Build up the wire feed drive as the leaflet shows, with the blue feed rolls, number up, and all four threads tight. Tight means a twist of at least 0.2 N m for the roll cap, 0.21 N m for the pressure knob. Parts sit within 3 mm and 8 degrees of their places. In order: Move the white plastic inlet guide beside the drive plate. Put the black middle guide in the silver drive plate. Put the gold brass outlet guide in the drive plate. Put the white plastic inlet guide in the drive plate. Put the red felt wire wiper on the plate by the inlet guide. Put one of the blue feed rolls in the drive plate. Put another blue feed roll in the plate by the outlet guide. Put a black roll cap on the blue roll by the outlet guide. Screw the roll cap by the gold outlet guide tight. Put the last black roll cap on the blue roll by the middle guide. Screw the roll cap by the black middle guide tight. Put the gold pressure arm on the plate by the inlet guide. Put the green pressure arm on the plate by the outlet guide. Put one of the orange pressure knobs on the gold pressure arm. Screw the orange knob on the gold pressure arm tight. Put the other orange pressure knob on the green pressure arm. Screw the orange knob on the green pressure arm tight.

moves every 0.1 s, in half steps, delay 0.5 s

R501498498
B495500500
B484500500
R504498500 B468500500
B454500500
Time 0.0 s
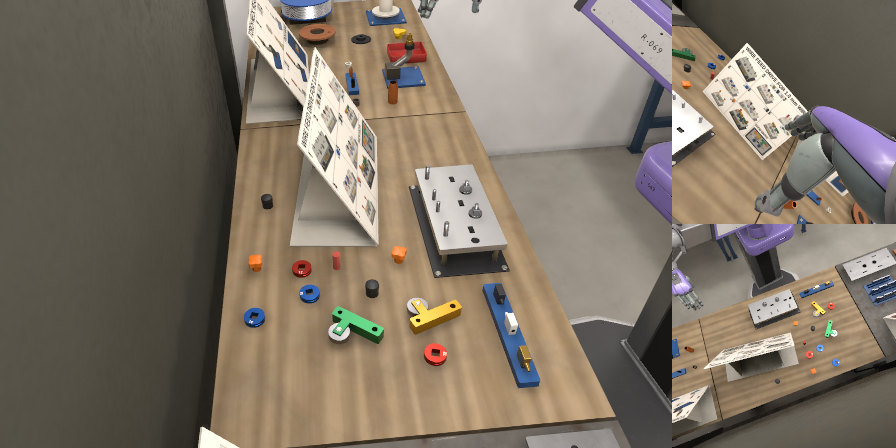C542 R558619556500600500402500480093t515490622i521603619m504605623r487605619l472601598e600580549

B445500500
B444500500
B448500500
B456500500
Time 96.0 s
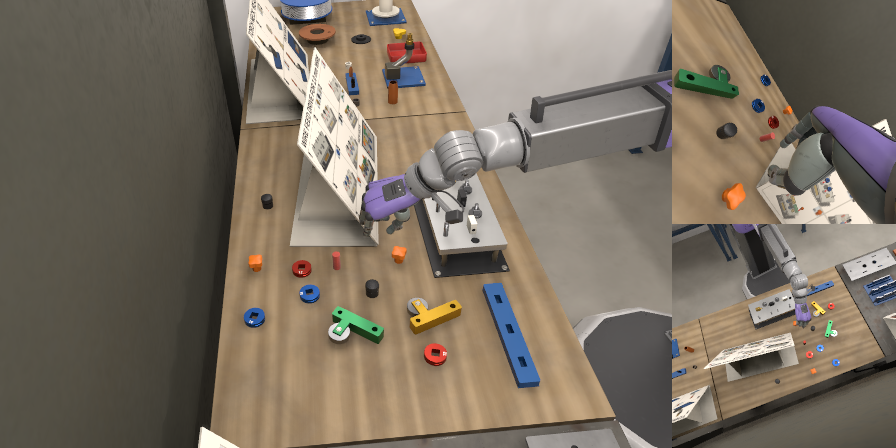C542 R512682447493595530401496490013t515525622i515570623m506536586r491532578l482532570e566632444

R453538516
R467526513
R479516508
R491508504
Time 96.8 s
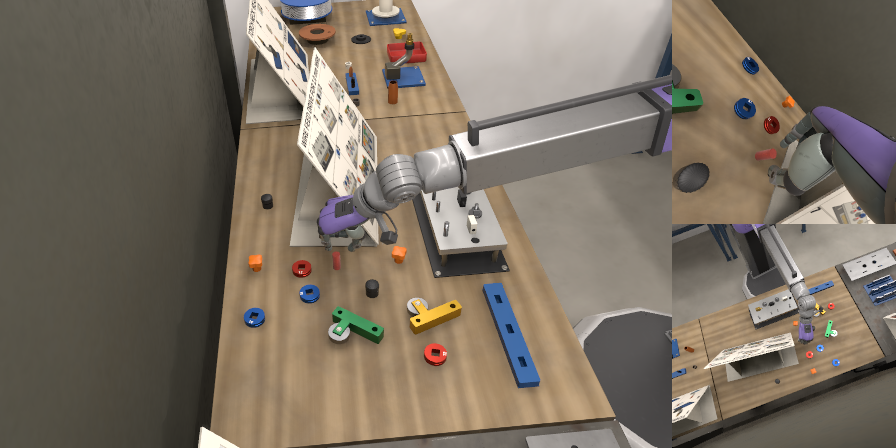C542 R494695450502597526400500506013t515525622i515570623m506536586r491532578l482532570e545642444

hold
hold
R502496501
hold
hold
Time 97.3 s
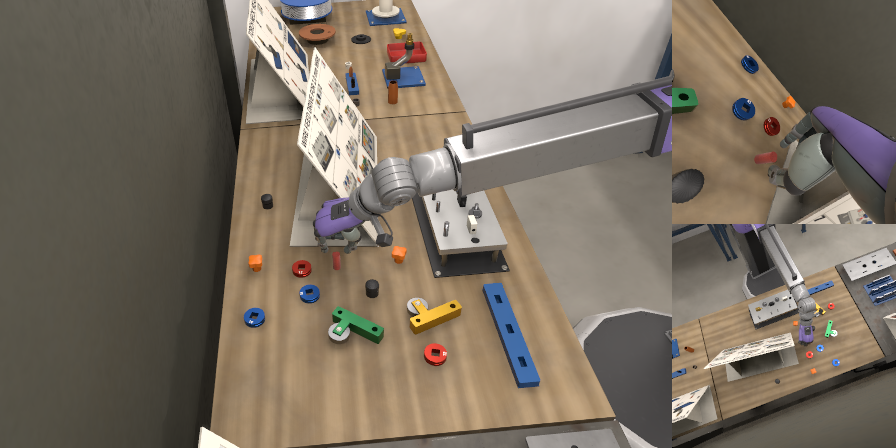C542 R493696450501597526400500506013t515525622i515570623m506536586r491532578l482532570e545643444

hold
R502500504
R502504504
R503512502
R503518502
R503518502
R503516502
R503512502
R503508502
hold
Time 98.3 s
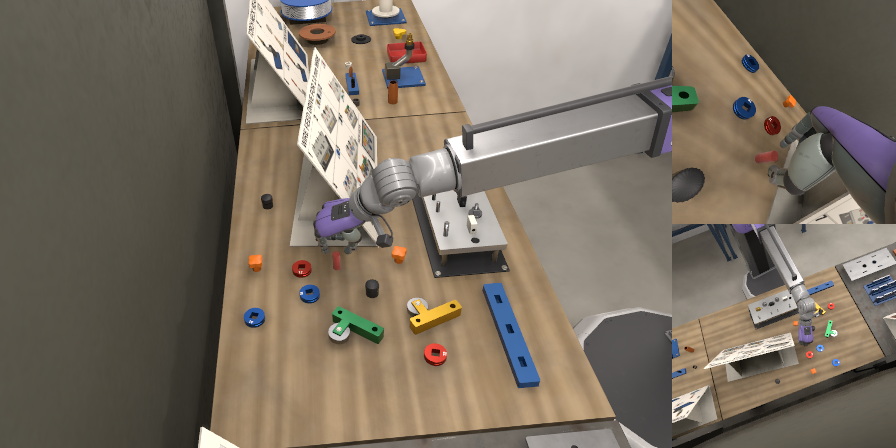C542 R493698450501597526400500506013t515525622i515570623m506536586r491532578l482532570e545645444

hold
hold
Rt499504500i500494499
Rt499505500i500492499
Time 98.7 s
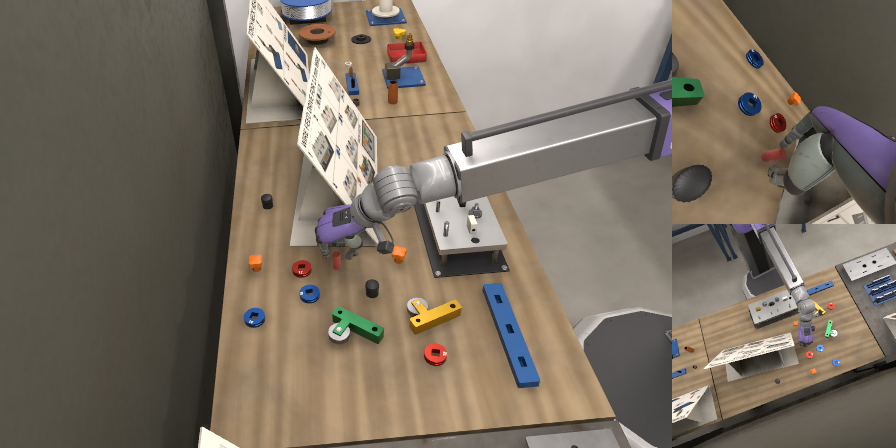C542 R493701450501597526400500506013t515525622i515570623m506536586r491532578l482532570e545648444

Rt500505500i500495500
Rt500505500i500499500
Rt500505500i500499500
Rt500505500i501496499
Rt500505500i501495499
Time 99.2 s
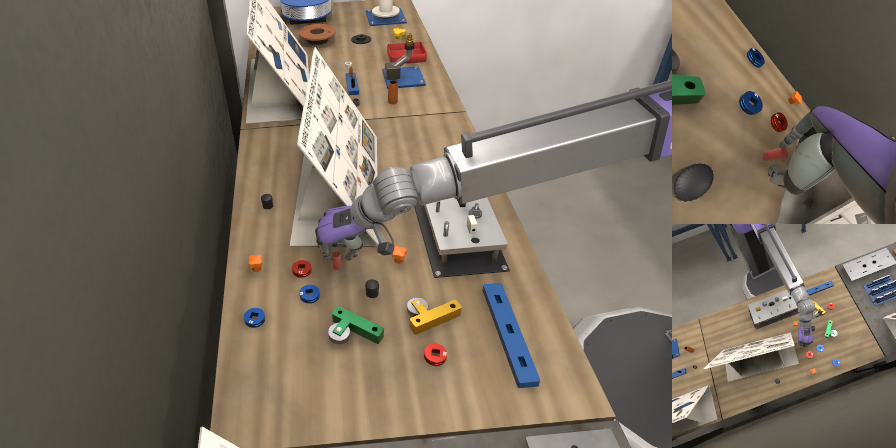C542 R493701450501597526400500506008t515528622i515565622m506536586r491532578l482532570e545648444

Rt500500499i500501500
Rt501505498i500497500m500499499r500499498l501500499
Rt501507497i501494499m501498496r500499496l501499496
Ri501493499
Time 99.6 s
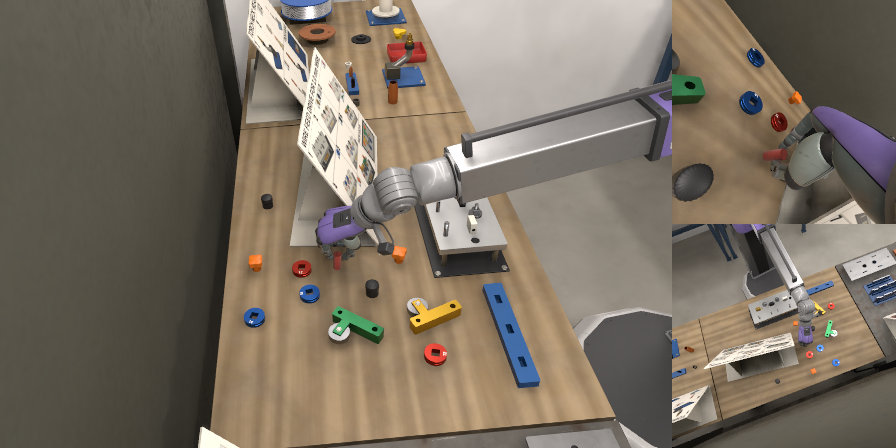C542 R493701450501597526400500506001t515533622i516563622m506536586r491532578l482532570e545648444

Rt501506498i501492498m500498496r500499496l501499496
Rt501507498m500498496r500499496l501499496
Rm500499496r500499496l501500496
Rm500499496r500499496l501500496
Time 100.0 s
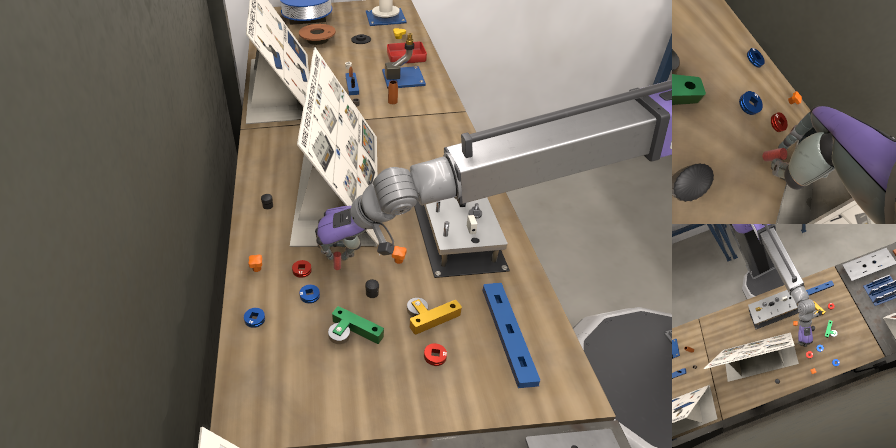C542 R493701450501597526400500506000t515535621i516562622m506535585r492531577l482532568e545648444

Rm500499496r500499496l501500497
R502496501m500499496r500499496
R500494500
R502492501m500500497r500500497l500500499
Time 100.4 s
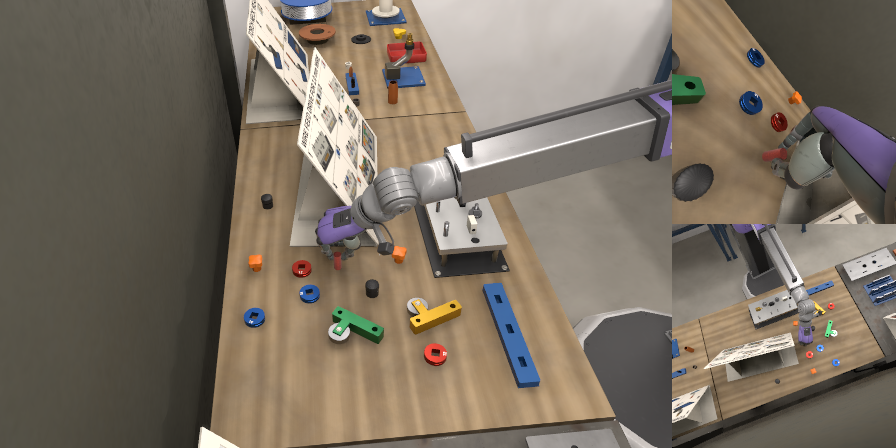C542 R493701450501597526400500506000t515535622i516561622m507533580r492530572l483531563e545648444

R502490501
R502490501
R502492501r500500497
R502494501
R502494501
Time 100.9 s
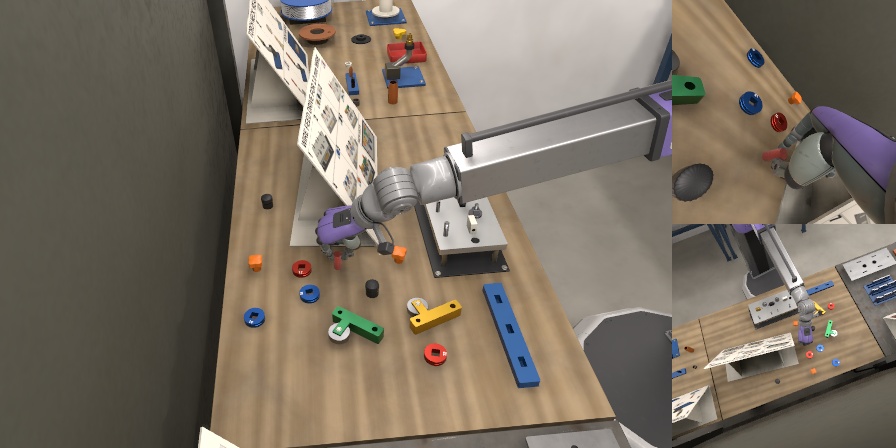C542 R493701450501597526400500506000t515535622i516561622m507532575r492529568l483531560e545647444

hold
hold
hold
hold
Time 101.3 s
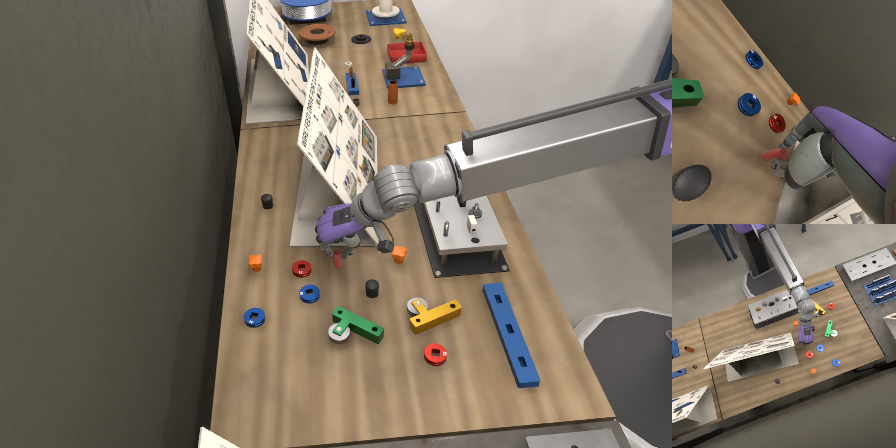C542 R493700450501597526400500506000t515535622i516561622m507532573r492529566l483531558e545646444

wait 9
R507490500
R513480498
R522466494
R527458490
R533448487
R537442485500498500500
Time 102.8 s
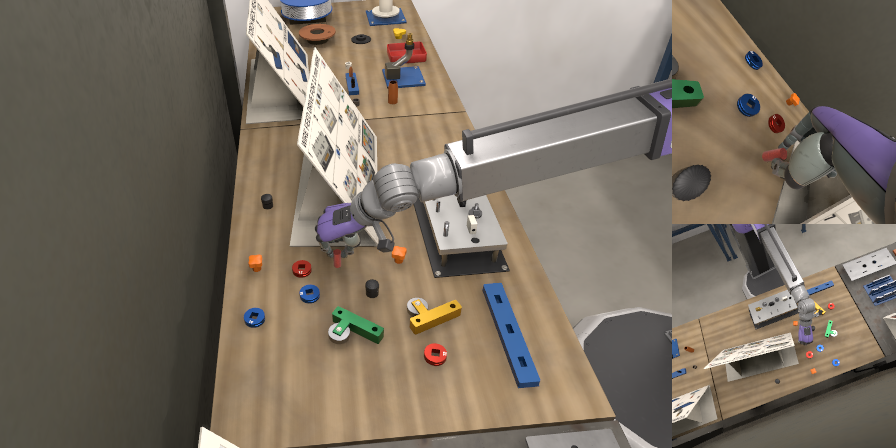C542 R493699450501597526400500506000t515535622i516561622m507532573r492529566l483531558e546646444

R541440485
R548448486501494498500
R559462491501488498500
R568476496499480497500
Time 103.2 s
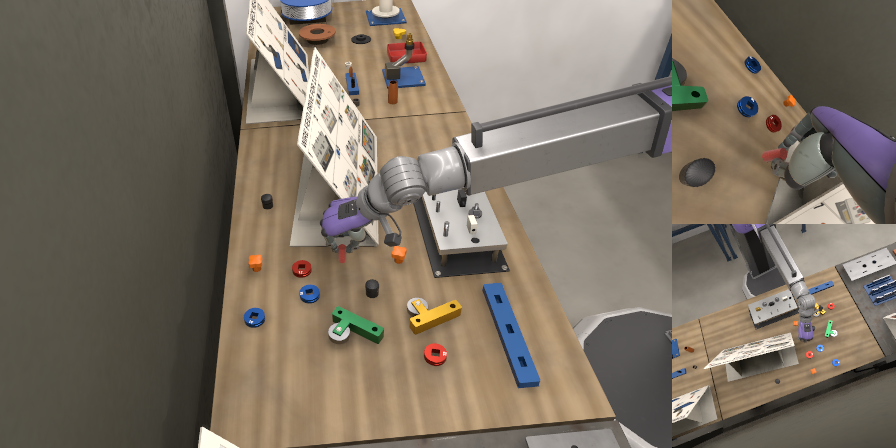C542 R498693448501597526400500506000t515535622i516561622m507532573r492529566l483531558e551639442

R573482502498476499500
R574484505498474499500
R573484502499474497500
R573484499498474496500
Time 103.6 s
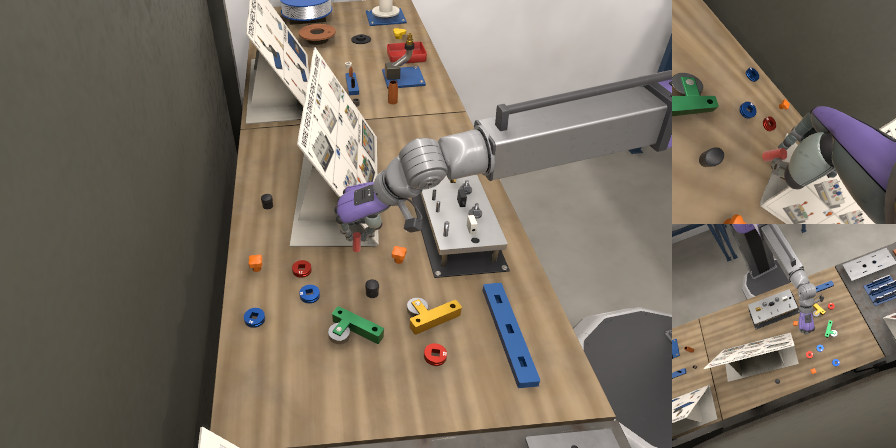C542 R506682445501596526400500503000t515535622i516561622m507532573r492529566l483531558e560630441

R574482497498474496500
R574482500499474497500
R573482499499474497500
R571486503499474497500
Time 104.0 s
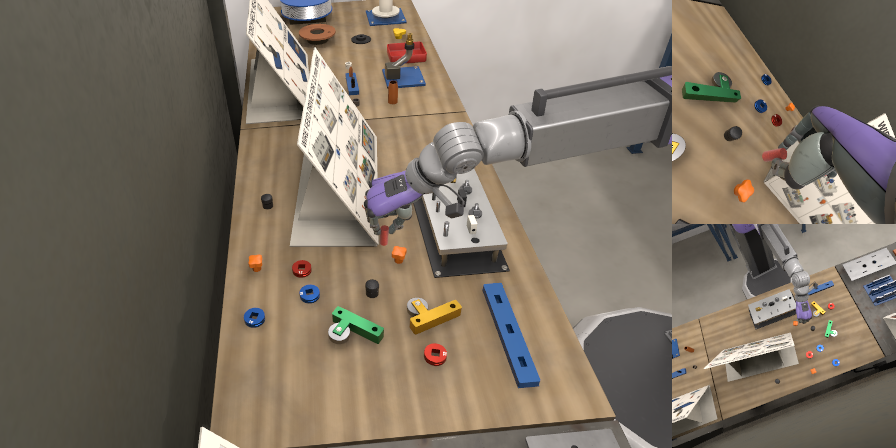C542 R520679445497597526401500486000t515535622i516561622m507532573r492529566l483531558e575627446

R570490507499478497500
R570494511499484497500
R567502517498490499500
R566510523498496499500
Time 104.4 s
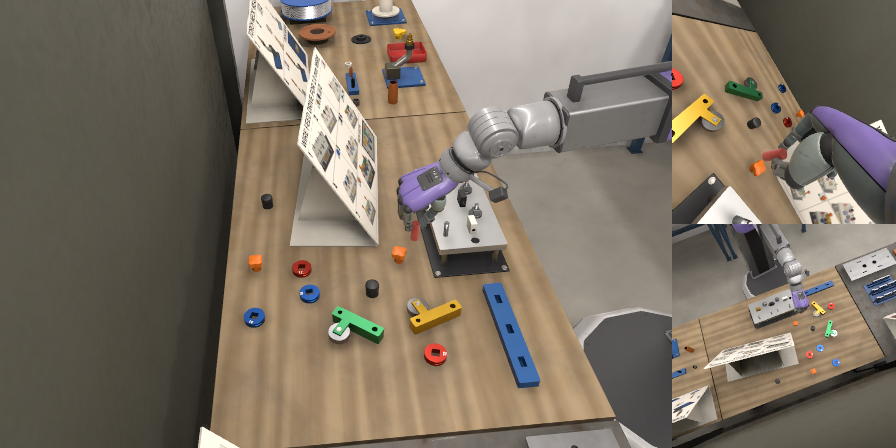C542 R535676445494597525405502469000t515535622i516561622m507532573r492529566l483531558e590624450

R564516526
R557520525
R542526520
R522530513
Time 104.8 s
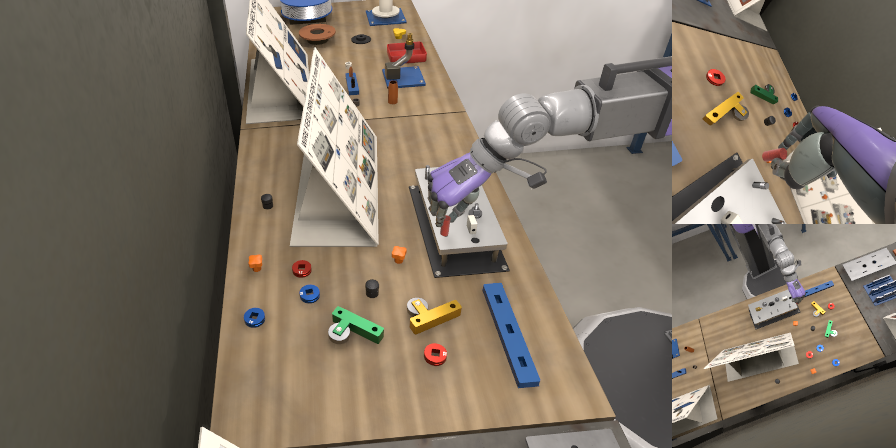C542 R549674446491597523410503456000t515535622i516561622m507532573r492529566l483531558e603623455

R509526508
R504520505
R501510503
hold
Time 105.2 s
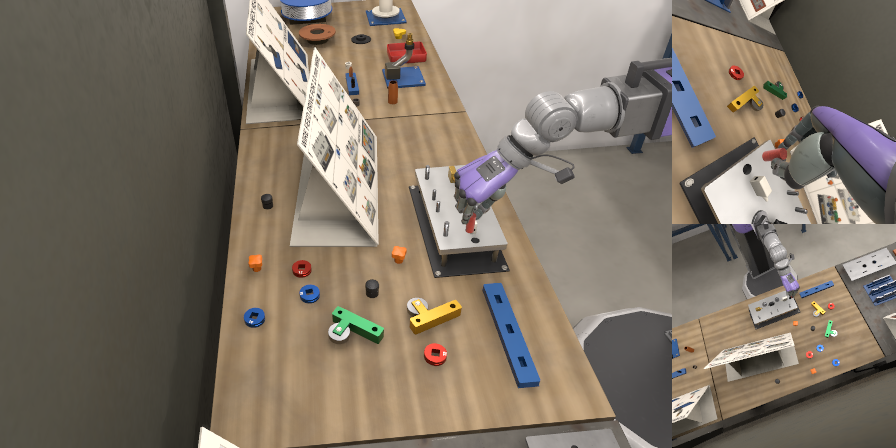C542 R560678450491597523411502455000t515535622i516561622m507532573r492529566l483531558e614627459

hold
hold
hold
R501500503
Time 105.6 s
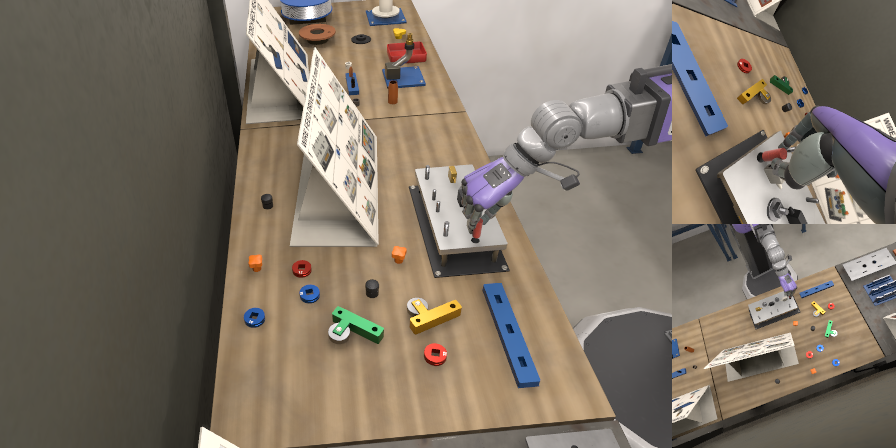C542 R562683452491597523411503455000t515535622i516561622m507532573r492529566l483531558e614630460

R501502503498500499500
R501502503497500498500t500507498m500500499
R501504503497500498500
R501504503497500498500
R502504501497500498500
R502504501
R501502503499500497500
